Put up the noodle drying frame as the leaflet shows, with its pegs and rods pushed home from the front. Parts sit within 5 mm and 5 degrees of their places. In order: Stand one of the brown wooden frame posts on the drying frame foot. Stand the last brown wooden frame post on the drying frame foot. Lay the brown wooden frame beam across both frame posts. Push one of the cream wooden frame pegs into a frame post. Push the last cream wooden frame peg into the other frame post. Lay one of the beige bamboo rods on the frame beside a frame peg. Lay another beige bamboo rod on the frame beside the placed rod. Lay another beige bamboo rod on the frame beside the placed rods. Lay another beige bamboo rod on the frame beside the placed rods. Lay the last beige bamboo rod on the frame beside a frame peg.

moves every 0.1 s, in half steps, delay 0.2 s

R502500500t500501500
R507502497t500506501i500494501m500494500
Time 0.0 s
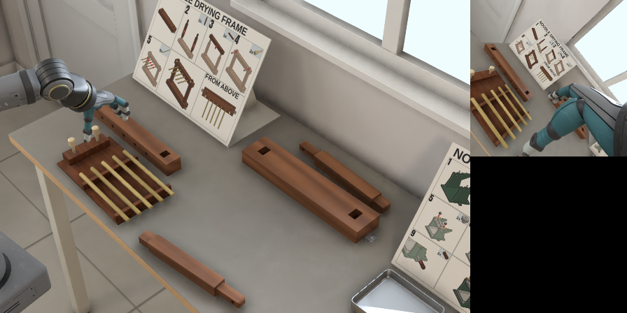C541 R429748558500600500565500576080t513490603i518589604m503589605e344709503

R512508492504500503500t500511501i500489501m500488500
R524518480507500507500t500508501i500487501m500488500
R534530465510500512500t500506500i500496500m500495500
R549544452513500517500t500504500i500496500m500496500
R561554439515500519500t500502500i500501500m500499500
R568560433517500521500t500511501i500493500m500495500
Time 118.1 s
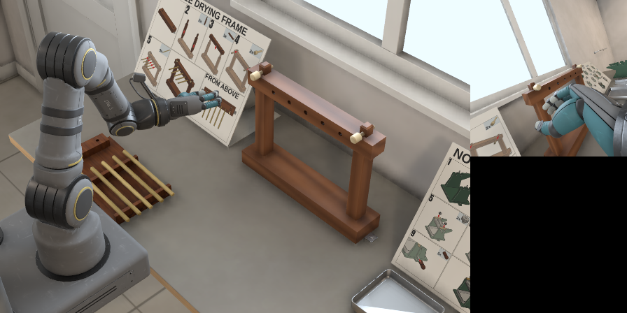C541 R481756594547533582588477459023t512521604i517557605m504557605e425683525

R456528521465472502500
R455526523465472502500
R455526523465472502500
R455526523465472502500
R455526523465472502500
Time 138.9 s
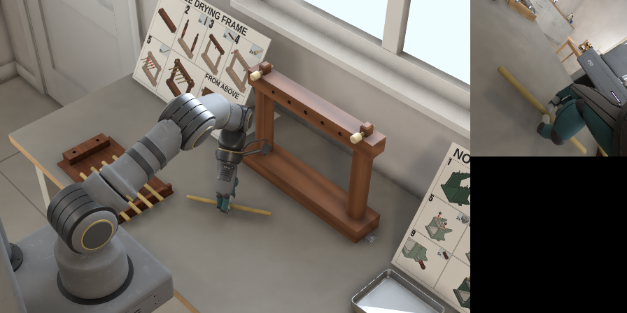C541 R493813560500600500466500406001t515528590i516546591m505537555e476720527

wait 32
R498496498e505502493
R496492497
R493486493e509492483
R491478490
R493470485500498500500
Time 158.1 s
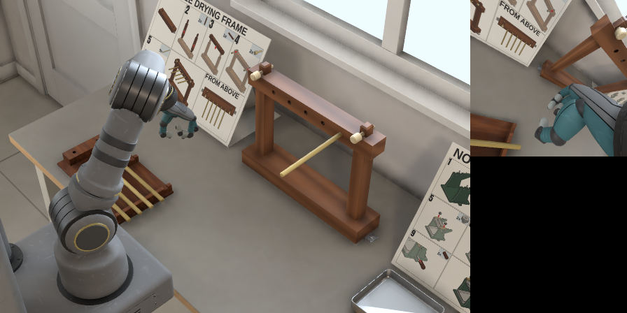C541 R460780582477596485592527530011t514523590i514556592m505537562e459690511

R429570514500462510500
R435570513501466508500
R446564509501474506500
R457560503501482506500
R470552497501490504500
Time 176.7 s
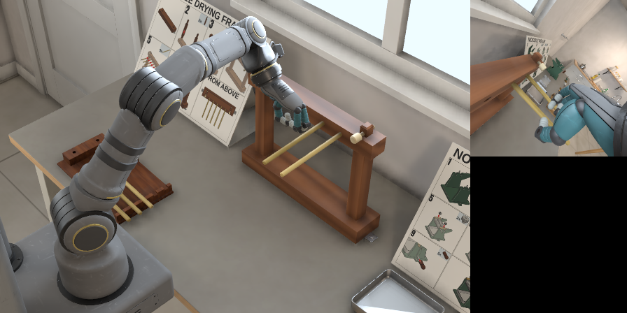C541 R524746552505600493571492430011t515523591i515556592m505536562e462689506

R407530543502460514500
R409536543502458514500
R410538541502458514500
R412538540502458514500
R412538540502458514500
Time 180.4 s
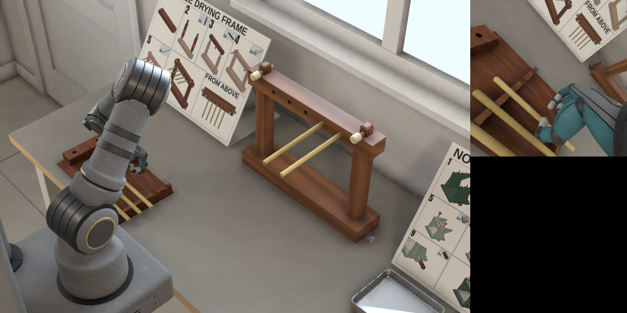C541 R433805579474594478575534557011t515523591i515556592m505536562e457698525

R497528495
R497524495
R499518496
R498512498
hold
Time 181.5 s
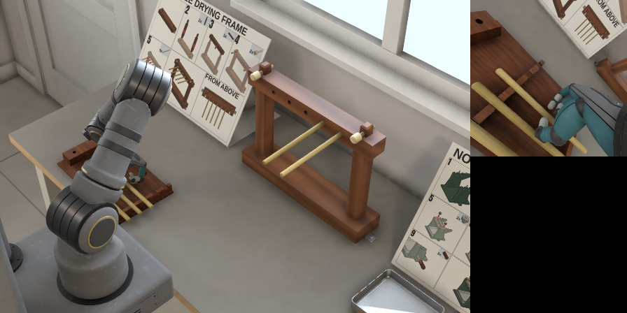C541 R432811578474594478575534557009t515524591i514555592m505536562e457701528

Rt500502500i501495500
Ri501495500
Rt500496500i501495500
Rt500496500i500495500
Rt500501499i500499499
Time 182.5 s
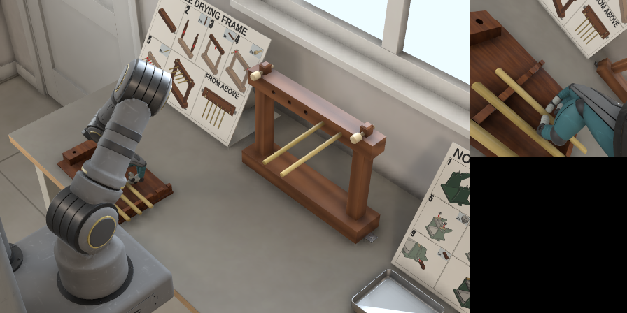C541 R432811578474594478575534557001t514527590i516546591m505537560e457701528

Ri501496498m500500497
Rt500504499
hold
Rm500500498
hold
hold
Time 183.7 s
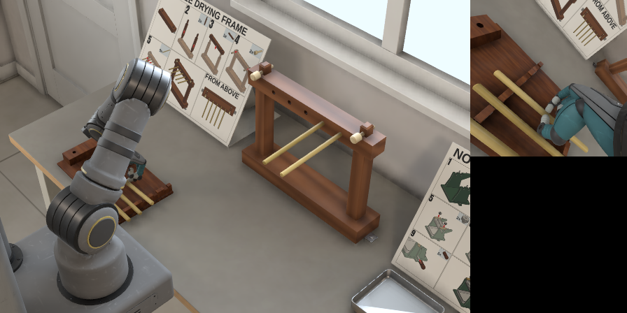C541 R432809578474594478575534557001t514528590i516545592m506537555e457699526

R500486498
hold
hold
R502498500
hold
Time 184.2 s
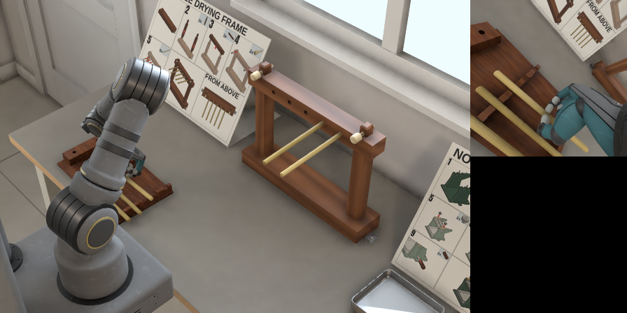C541 R432806578474594478575534557001t514528590i516545592m506537555e457698525

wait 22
R502494498
R502490498
R504480499
R507474497500504498500
R513466494501510496500
R520462491501516494500
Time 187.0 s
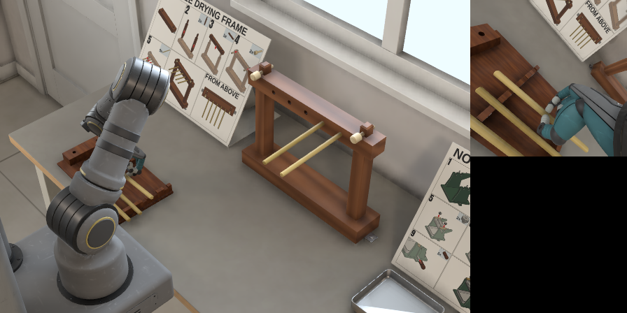C541 R432804578474594478575534557001t514528590i516545592m506537555e457696523

R530460489499522492500
R537460486499528492500
R541460485500532490500
R543462483500534490500
R545462485500536488500t501504498m500501499
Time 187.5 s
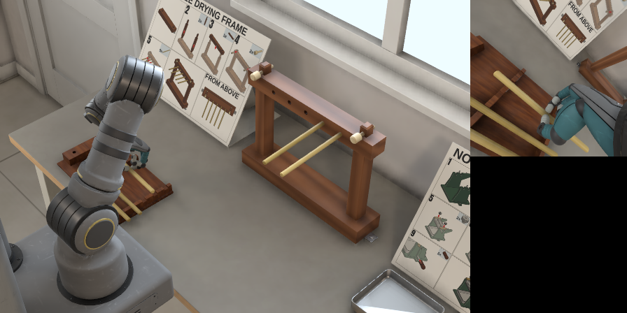C541 R437797577476595482583530546000t514528590i516545592m506537555e454691518

R545462485500536488500
R545462485500536488500
R545462483500536488500
R545462483500536488500
R543462485500536488500
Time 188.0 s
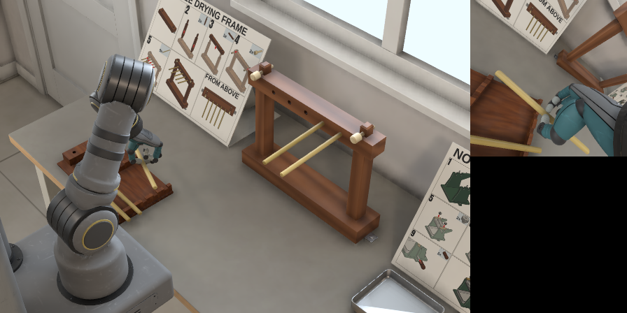C541 R446789574480597488594523524001t515528590i516545592m506538554e451687513

R543464485500534488500
R545462483500536488500
R545462483500536490500
R545460483500536488500
R543462485498534489500
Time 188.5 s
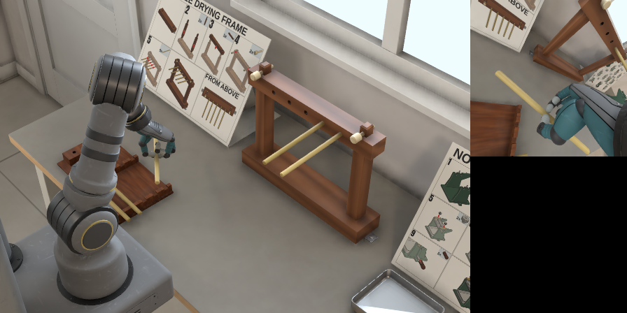C541 R455782571485599492599515499001t515528590i516545592m506538554e448685509

R545460487498534487500
R549460484500536488500
R558460480500536488500
R565460475500536488500
R574460470500536488500
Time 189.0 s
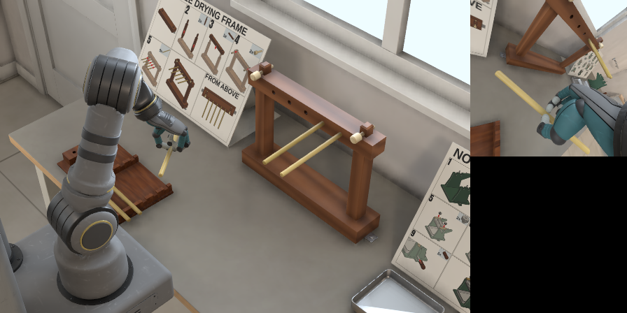C541 R464774568492600495597507475001t515528590i516545592m506538554e447684507

R581460467500536488500
R585460464500536488500
R588460462500534488500
R588460460500534488500
R588458460500534488500
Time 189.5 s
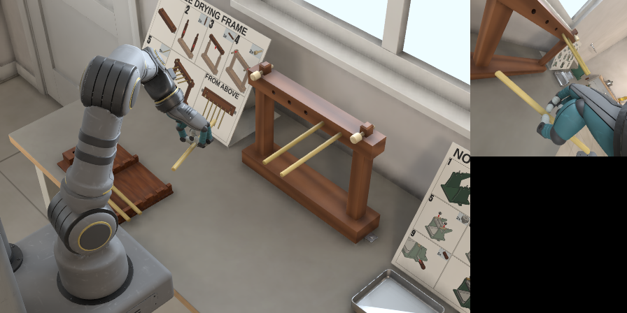C541 R479766562499600496587499451001t515528590i516545592m506538554e447683504

R590458461500536488500
R590460463500536488500
R587464464500534490500
R583468468500530490500
R575472474499524492500
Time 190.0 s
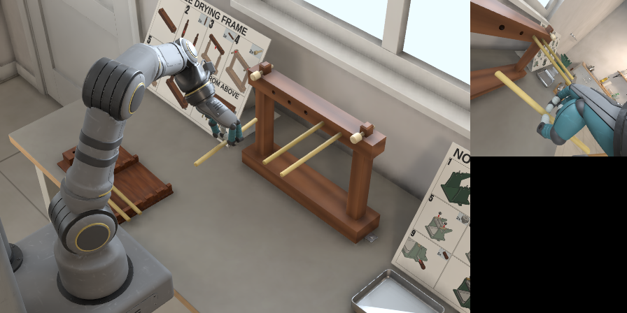C541 R497758554506600496572493431001t515528590i516545592m506538554e450683503

R564478485499516494500
R554484495499510496500
R542490503
R534494506
R524496504
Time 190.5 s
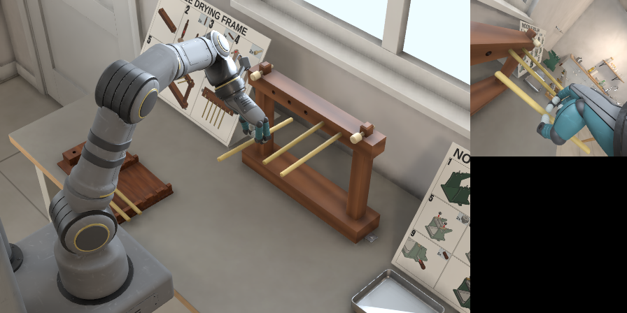C541 R511753550510599495562490422001t515528590i516545592m506538554e455686505

R518498503
hold
hold
hold
hold
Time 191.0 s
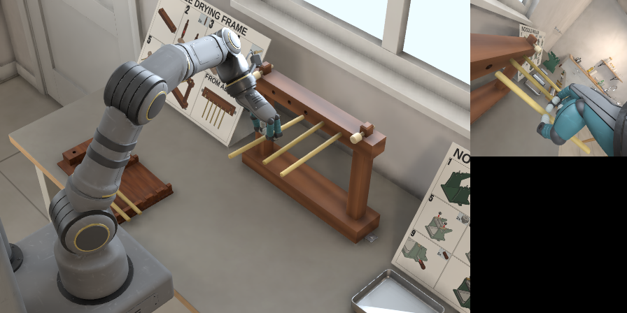C541 R515752551510599494561489422001t515528590i516545592m506538554e457687506

hold
R502500500
R504500503502500498500
R506500503502498498500
R505498505503498496500
R505498505503496496500
R505500505
R505500505503496496500
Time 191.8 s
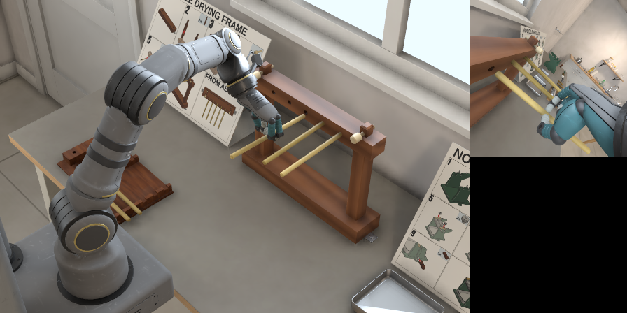C541 R516752552511599496562489422001t515528590i516545592m506538554e457687506

R506500503
R504500503502498498500
hold
R502500500
hold
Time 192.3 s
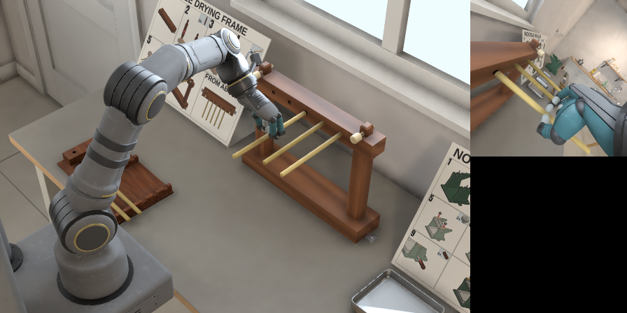C541 R517752553513599497563489423001t515528590i516545592m506538554e457687505

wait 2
R502500500
R504500501
R506500503
hold
R506498503
R506498503
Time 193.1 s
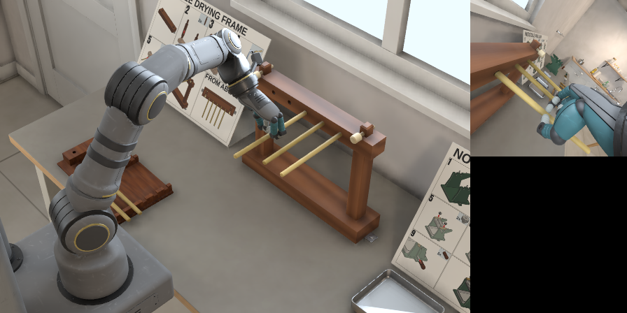C541 R517752553513599498563490423001t515528590i516545592m506538554e458687506

R505498505
R505500505
R505500505
hold
hold
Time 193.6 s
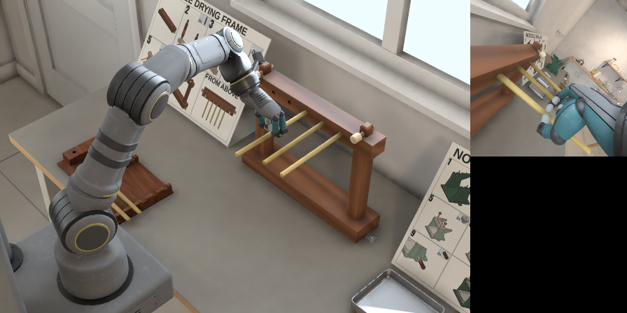C541 R518752554513599498563490423001t515528590i516545592m506538554e458688506

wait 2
R504500501
R508500503
R511500508
R514500511
R514500511
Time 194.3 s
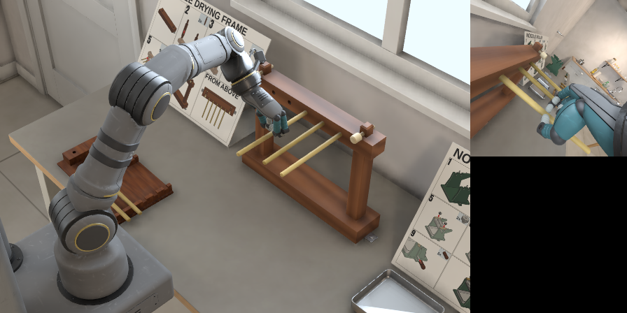C541 R519752555513599498563490423001t515528590i516545592m506538554e459689507

R514498511
R514498511
R512498510
R512500510
R511500508
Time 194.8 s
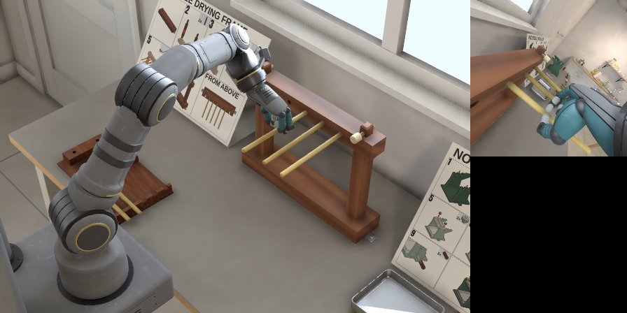C541 R522752557513599497563490423001t515528590i516545592m506538554e461691509

R509500506
R507498505
R506498503
R504498503
hold
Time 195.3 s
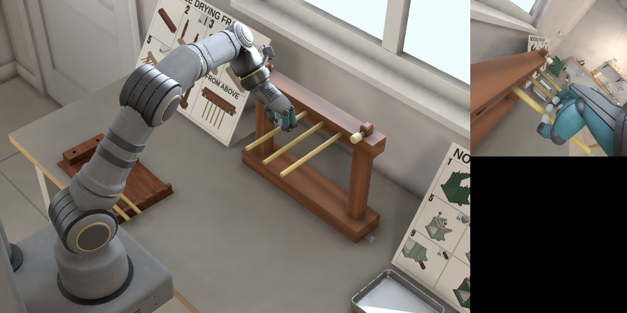C541 R524752559513599498563490423001t515528590i516545592m506538554e463692510

hold
R502500500
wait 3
Rt500503499i500497499
Rt500501500i500499500
Rt500499500i500501500
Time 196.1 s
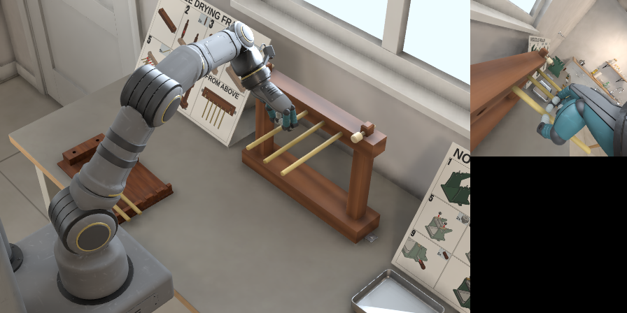C541 R524752559513599498563490423001t515528590i516545592m506538554e463692511

Rt500498500
Rt500498500i500502500
Rt500497500i500503500
Rt500494501i499509500m500499503
Rt500496500m500500505
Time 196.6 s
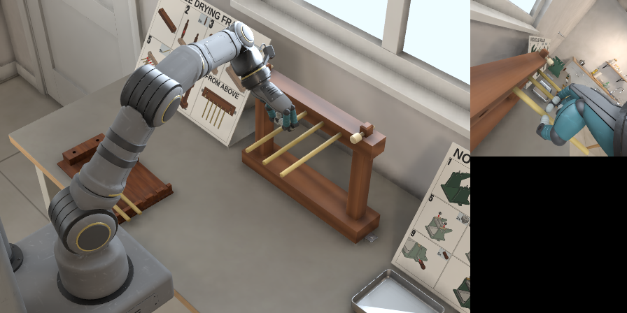C541 R524752559513599498563490423004t515526590i516548592m506538554e463692511

Rt500499500m500500505
Rm500500505
Rm500499504
hold
hold
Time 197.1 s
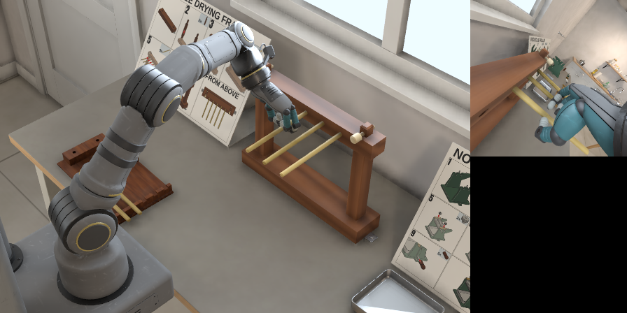C541 R524752559513599498563490423010t515523591i515556592m506537561e463692511

R500492500
R500486500
R502474500
R502468498
R502468498
R502472498
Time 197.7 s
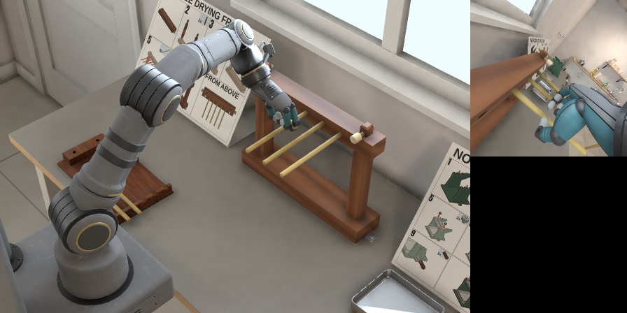C541 R524750559513599498563490423010t515523591i515556592m506536562e462692510

hold
hold
hold
hold
R491498503500498502500
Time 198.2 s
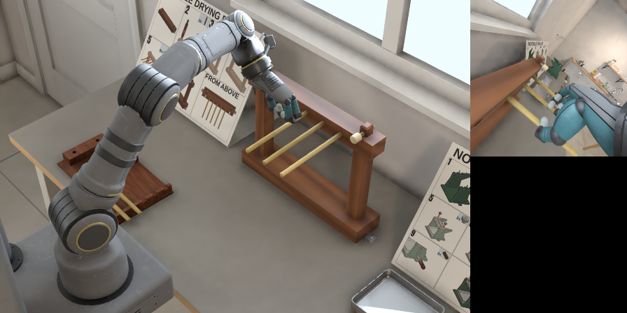C541 R524746559513599498563490423010t515523591i515556592m506536562e462692510

R481498505500492502500
R463500512499486506500
R449502516499478508500
R433508521498470510500
R425514524500464512500
R419524523500462514500
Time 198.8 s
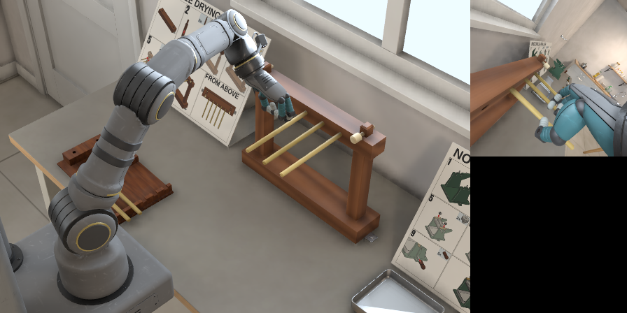C541 R518746561510599498570491429010t515523591i515556592m506536562e458689508

R417530520500460514500
R416536518498460514500
R416536518498458514500
R416538518497458516500
R418538518499458516500
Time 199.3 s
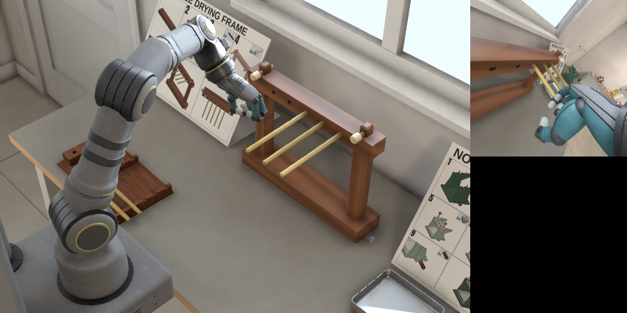C541 R501751565502600499587497450010t515523591i515556592m506536562e451684505

R420538519499460516500
R422538519500460514500
R420540519498460514500
R416542516498460514500
R414546516497458516500
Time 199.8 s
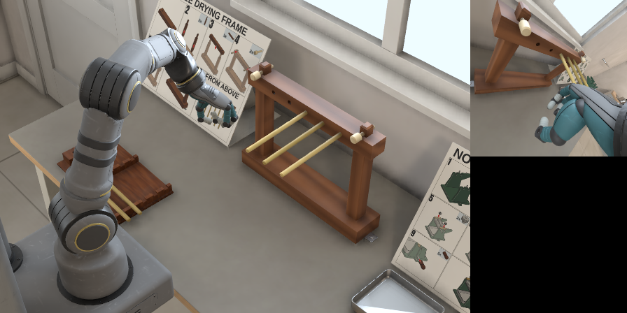C541 R484759569493600497597506477010t515523591i515556592m506536562e446682502

R414550516499458516500
R416554514499458516500
R415558512500460514500
R413562509500460514500
R409566509500460514500
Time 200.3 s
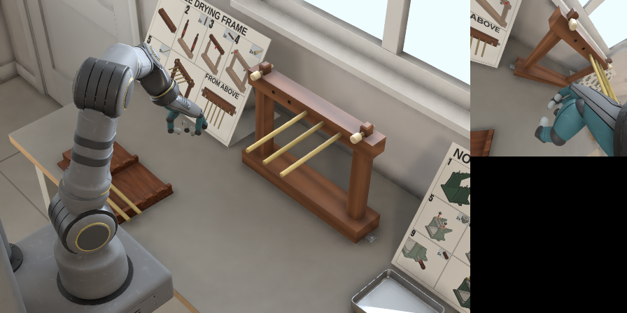C541 R466769573484598492599516506010t515523591i515556592m506536562e445682503

R409568509497460516500
R407568508497458516500
R407568508497458516500e531524542
R409568509500460514500
R413568507500462514500
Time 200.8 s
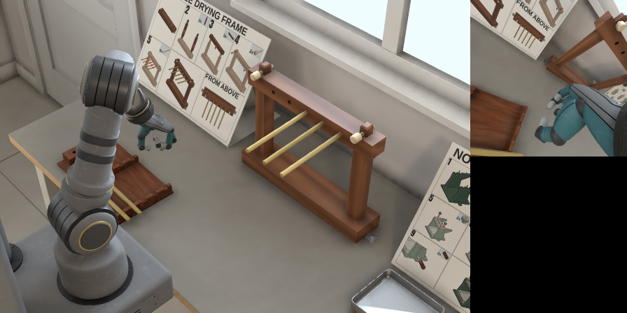C541 R448783574478596485591526533010t515523591i515556592m506536562e448685509

R422568507500466512500
R435566501500474510500
R450562494501482506500
R467554490501490504500
R480544488
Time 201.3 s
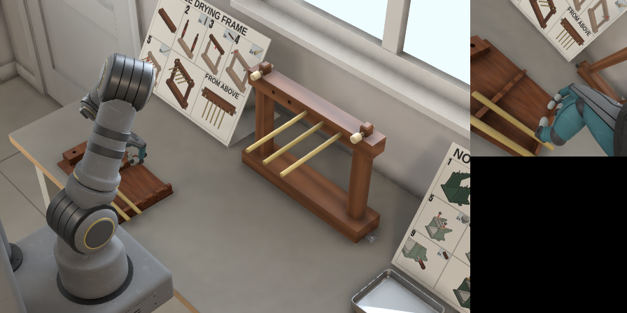C541 R431796576475594479578533554010t515523591i515556592m506536562e452691519

R489532492
R493522495
hold
hold
R502500498
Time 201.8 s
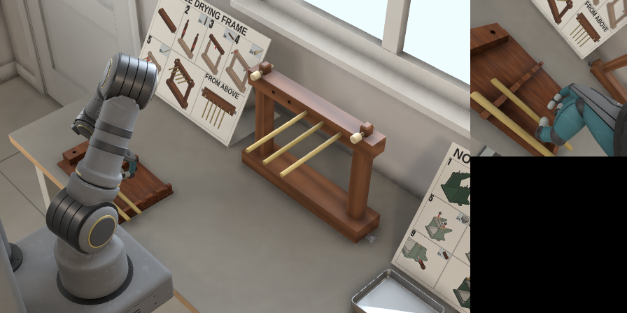C541 R427804574474594478576534556010t515523591i515556592m506536562e452694524

hold
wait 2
R502504498
R502510498
R501518496
R499522494
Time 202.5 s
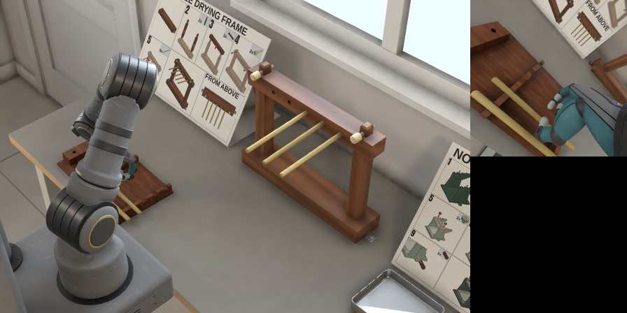C541 R427805574474594478576534556010t515523591i515556592m506536562e452694524

R497524493
R497522493
R499520496
R497514495
R498510498
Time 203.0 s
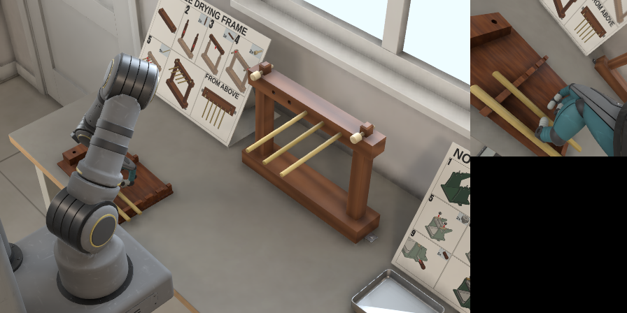C541 R426810573474594478576534556010t515523591i515556592m506536562e452697527

R498508498
hold
R500502498
hold
hold
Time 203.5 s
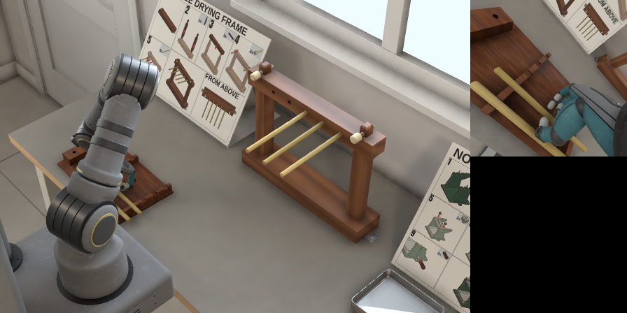C541 R426812573474594478576534556010t515523591i515556592m506536562e452698528

hold
Rt500505500i500494500
hold
Ri500494500
Ri501494500
Rt500497500i501494500
Rt500496500i501494499
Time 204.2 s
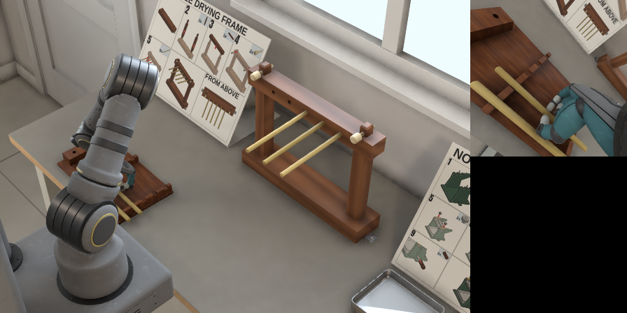C541 R426812572474594478576534556003t515527591i515549592m506536562e452698528

Rt500500499i500498498
Rt500504498i500498497m500500498
Rm500500497
Rt501504499i501497499
Rm500500497
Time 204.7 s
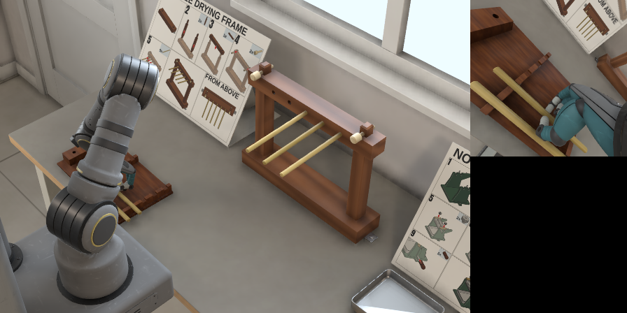C541 R426812573474594478576534556002t515526590i516545591m506536561e452698528

Rt500503499m500500497
Rt500504499i500496498
Ri500495498m500500497
hold
hold
